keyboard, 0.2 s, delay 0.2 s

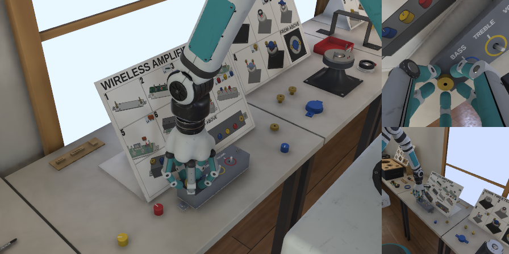R 0 639 687, 0 100 0, 62 0 -78, 35, tips 0 -25 147, 24 -8 147, 15 21 147, -15 20 146, -24 -8 147. Base. Camera 1505, 0 58 81, 100 0 0

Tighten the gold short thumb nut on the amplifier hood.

> f1 x1 thumb 0 2 0 index -2 1 0 middle -1 -2 0 ring 1 -2 0 little 2 1 0
